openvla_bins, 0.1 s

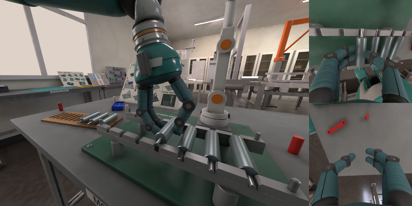R 395 -60 111, 0 97 26, 48 -23 85, 24, tips 0 -21 145, 12 20 146, -12 19 146. L 27 47 201, 21 97 13, 85 -11 -52, 16, tips 0 17 144, 12 -16 146, -12 -16 146. Base. Head -2 15. Camera 163, 0 -97 -26

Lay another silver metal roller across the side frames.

128 128 128 128 128 128 49 128 128 128 128 128 128 128 128 128 128 130 129 129 128 128 2 128 128 128 128 128 128 128 128 128 128 128 128 128 128
